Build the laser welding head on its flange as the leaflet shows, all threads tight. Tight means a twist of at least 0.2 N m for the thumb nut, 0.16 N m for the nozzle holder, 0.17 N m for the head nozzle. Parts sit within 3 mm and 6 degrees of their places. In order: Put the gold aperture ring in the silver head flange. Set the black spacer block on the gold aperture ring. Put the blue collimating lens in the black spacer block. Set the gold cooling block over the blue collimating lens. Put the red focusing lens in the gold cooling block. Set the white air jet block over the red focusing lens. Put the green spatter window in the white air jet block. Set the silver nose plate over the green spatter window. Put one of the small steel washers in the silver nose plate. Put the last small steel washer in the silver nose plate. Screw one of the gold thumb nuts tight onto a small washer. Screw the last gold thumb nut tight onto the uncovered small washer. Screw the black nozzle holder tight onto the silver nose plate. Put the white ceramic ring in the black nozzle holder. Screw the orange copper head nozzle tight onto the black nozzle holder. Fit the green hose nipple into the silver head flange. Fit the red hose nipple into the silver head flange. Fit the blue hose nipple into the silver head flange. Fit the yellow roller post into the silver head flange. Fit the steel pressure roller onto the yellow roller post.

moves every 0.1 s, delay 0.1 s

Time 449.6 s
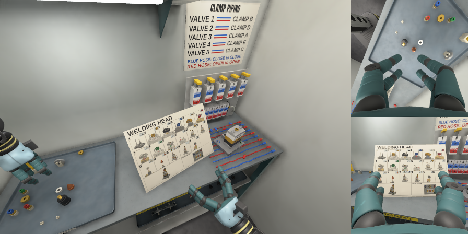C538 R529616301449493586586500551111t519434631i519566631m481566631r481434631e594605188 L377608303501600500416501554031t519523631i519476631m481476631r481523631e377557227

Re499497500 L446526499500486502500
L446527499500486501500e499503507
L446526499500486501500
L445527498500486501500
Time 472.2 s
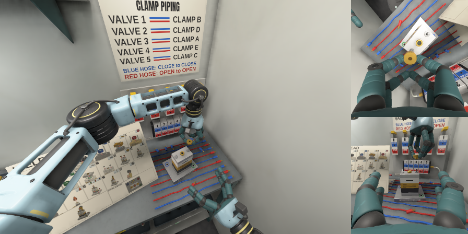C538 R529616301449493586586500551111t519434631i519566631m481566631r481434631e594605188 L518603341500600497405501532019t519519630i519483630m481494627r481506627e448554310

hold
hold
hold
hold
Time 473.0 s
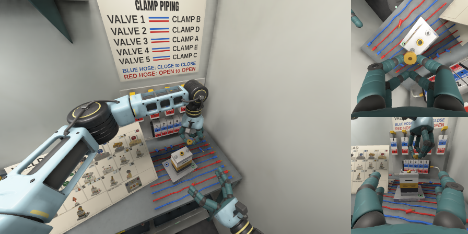C538 R529616301449493586586500551111t519434631i519566631m481566631r481434631e593605187 L518603341500600497405501532019t519519630i519483630m481494627r481506627e448554310

L498505501500498501500
L498507502500498501500
L498509502500497501500
L498510503499497501500
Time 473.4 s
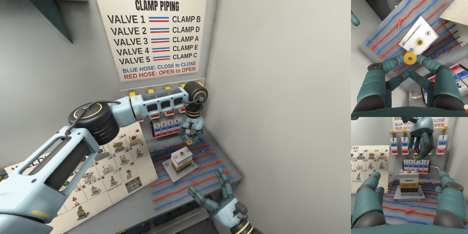C538 R529616301449493586586500551111t519434631i519566631m481566631r481434631e593605187 L517606342499600497404500530019t519519630i519483630m481494627r481506627e448555310

L497511502499496501500
L497511502
L497510502500497501500
L497510501
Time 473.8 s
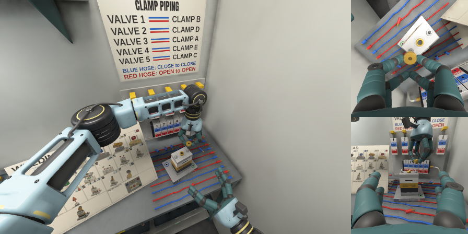C538 R529616301449493586586500551111t519434631i519566631m481566631r481434631e593605187 L517609343499600496404500527019t519519630i519483630m481494627r481506627e449557310

L498510501500498501500
L499509500
L499508500
L499507499
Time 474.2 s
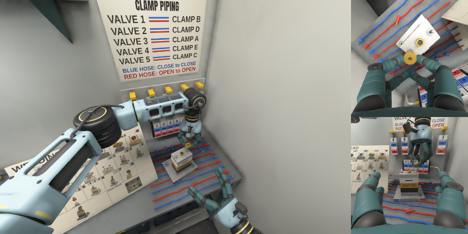C538 R529616301449493586586500551111t519434631i519566631m481566631r481434631e594605187 L517612343498600495403499525019t519519630i519483630m481494627r481506627e449558310

hold
L499503498
hold
L499500499
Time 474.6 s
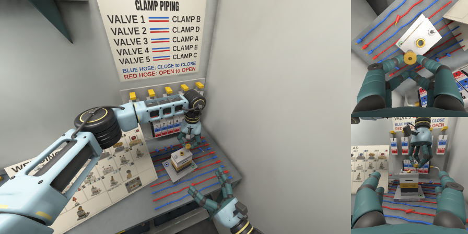C538 R529616301449493586586500551111t519434631i519566631m481566631r481434631e594605187 L517614343498600495403499525019t519519630i519483630m481494627r481506627e449559310

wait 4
L498500499
hold
L498501498
hold
L499501499
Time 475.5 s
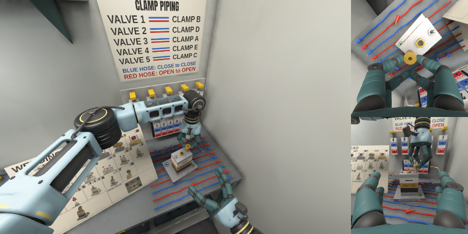C538 R529616301449493586586500551111t519434631i519566631m481566631r481434631e594605187 L516614343498600496403499525019t519519630i519483630m481494627r481506627e449559310

L499501499
L499501499
L499501499
L499501499
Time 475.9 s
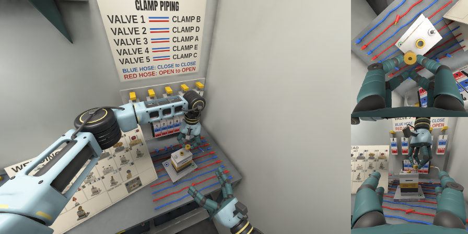C538 R529616301449493586586500551111t519434631i519566631m481566631r481434631e594605187 L516615343498600495403499525019t519519630i519483630m481494627r481506627e449559310

hold
L499501499
hold
L498501499
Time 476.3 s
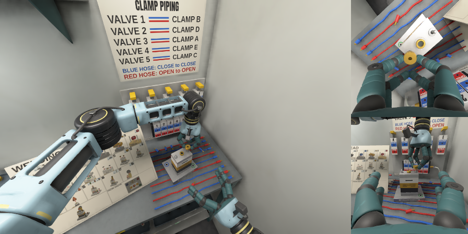C538 R529616301449493586586500551111t519434631i519566631m481566631r481434631e593605187 L516615343498600495403499525019t519519630i519483630m481494627r481506627e449559310

hold
hold
L498501499
L499501499
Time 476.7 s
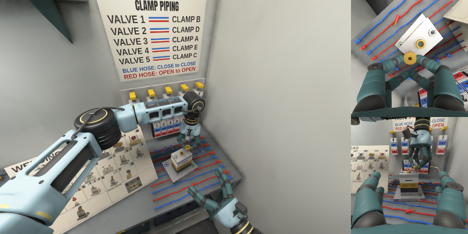C538 R529616301449493586586500551111t519434631i519566631m481566631r481434631e593605187 L516615343498600495403499525019t519519630i519483630m481494627r481506627e449559310

L499501499
L499501499
L499501499
L499501499
